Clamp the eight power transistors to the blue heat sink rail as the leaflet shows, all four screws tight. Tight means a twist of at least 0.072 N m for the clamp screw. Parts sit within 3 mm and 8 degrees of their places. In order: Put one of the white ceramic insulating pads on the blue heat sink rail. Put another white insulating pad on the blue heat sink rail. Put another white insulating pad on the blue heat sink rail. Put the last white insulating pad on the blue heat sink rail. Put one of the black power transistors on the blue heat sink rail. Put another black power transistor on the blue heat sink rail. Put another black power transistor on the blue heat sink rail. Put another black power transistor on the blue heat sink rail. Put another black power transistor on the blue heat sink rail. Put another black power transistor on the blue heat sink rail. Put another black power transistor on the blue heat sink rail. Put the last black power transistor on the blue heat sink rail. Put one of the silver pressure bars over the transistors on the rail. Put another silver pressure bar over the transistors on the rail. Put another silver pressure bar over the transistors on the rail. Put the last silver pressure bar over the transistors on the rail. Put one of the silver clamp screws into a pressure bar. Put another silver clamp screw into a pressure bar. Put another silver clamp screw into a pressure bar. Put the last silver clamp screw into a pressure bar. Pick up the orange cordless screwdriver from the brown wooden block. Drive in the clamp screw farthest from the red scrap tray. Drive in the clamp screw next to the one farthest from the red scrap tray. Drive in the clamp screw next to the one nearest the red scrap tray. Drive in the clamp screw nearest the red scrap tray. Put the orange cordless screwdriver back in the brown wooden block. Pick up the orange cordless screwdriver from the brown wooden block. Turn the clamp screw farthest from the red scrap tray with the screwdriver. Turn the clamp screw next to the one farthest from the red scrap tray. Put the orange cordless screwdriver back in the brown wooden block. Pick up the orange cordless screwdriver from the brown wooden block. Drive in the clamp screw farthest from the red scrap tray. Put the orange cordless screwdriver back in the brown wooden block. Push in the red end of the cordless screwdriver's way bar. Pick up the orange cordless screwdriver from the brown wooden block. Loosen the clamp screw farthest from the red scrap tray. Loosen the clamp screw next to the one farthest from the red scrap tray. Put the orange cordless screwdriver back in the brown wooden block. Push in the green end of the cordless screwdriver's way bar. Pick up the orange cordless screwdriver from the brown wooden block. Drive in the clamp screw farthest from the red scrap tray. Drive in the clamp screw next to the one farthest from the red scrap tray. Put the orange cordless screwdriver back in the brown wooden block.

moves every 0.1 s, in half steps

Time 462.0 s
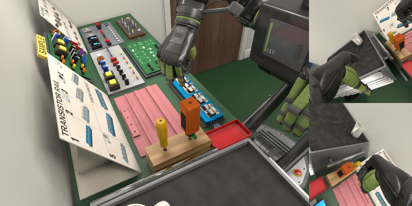C542 R507591368500600500440500420000t522544580i517547624m506544574r490540566l478539560e536544463 L559577325500600500587500549096t515512623i521394624m504394625r487393622l472396602e625585315

R515496477499532502500e517502463
R517498480499530502500e517504463
R514500481500530500500e517506463
R514502481500532500500e515512457
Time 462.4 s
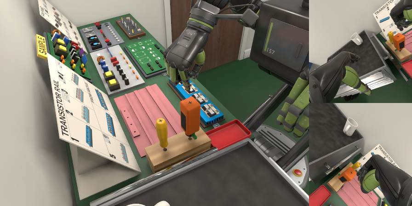C542 R510591363500600500423500437000t522544580i517547624m506544574r490540566l478539560e540544455 L559577324500600500587500549096t515512623i521394624m504394625r487393622l472396602e625585315

R512502481500532500500e515516458
R509502484500528500500e512516460
R507500492500516500500e508512475
hold
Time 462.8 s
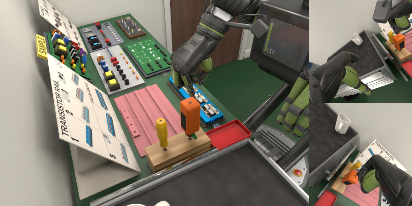C542 R512592359500600500412500453000t522544580i517547624m506544574r490540566l478539560e542547448 L559577324500600500587500549096t515512623i521394624m504394625r487393622l472396602e625585315

hold
hold
Ri500501500
Rt499500508i499510503m500500504r500500501
